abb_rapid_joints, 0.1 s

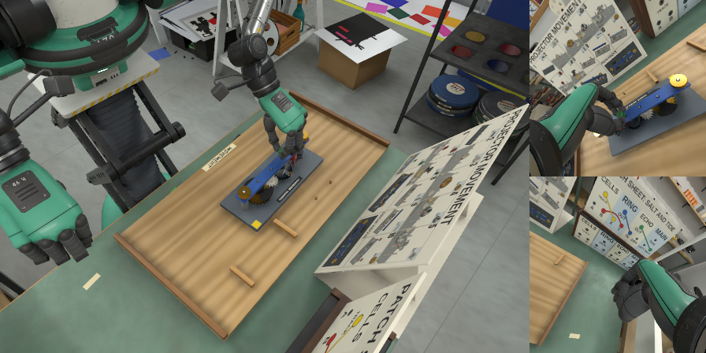R joints 93 66 -67 107 -108 81 -141, 531 -279 263, 0 0 -100, 100 0 0, 0, tips 21 44 80, 17 48 124, 6 44 75, -10 40 66, -22 38 59. L joints 120 45 -123 115 60 -61 87, 517 143 109, 1 0 -100, -100 -10 -1, 7, tips 15 -35 124, 24 -57 125, 6 -58 125, -10 -43 56, -22 -42 51. Torso joints 276. Base. Camera 875 -282 724, -43 44 -79, 71 70 1
T_ROB_R: MoveAbsJ [93.2,66.5,-67.2,107.4,-108.1,81.4,-140.8], vmax, fine, tool0;
T_ROB_R: g_MoveTo 0.0;
T_ROB_R: Set_thumb [21.1,43.8,80.4];
T_ROB_R: Set_index [17.2,47.5,124.4];
T_ROB_R: Set_middle [6.2,43.8,74.8];
T_ROB_R: Set_ring [-10.1,40.3,66.2];
T_ROB_R: Set_little [-21.9,38.3,59.5];
T_ROB_L: MoveAbsJ [120.1,45.1,-123.5,115.5,59.5,-60.9,86.5], vmax, fine, tool0;
T_ROB_L: g_MoveTo 7.0;
T_ROB_L: Set_thumb [15.4,-35.4,124.0];
T_ROB_L: Set_index [24.0,-56.9,125.3];
T_ROB_L: Set_middle [6.0,-58.0,125.2];
T_ROB_L: Set_ring [-10.0,-43.1,56.1];
T_ROB_L: Set_little [-22.0,-42.3,50.9];
Set_torso [276.0];
Set_base [0.0,0.0,0.0];

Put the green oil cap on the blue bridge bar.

T_ROB_R: Set_thumb [21.4,43.8,80.5];
T_ROB_R: Set_index [17.1,47.4,124.7];
T_ROB_R: Set_middle [6.2,43.8,74.7];
T_ROB_R: Set_ring [-10.1,40.0,66.5];
T_ROB_R: Set_little [-21.7,38.2,60.0];
T_ROB_L: MoveAbsJ [120.0,44.6,-122.9,113.9,62.7,-60.9,84.2], vmax, fine, tool0;
T_ROB_L: g_MoveTo 0.0;
T_ROB_L: Set_thumb [16.4,-46.3,120.4];
T_ROB_L: Set_index [22.8,-51.8,123.6];
T_ROB_L: Set_middle [6.4,-52.7,123.4];
T_ROB_L: Set_ring [-10.1,-42.9,56.0];
T_ROB_L: Set_little [-21.7,-42.4,50.8];
Set_base [0.1,0.1,0.0];
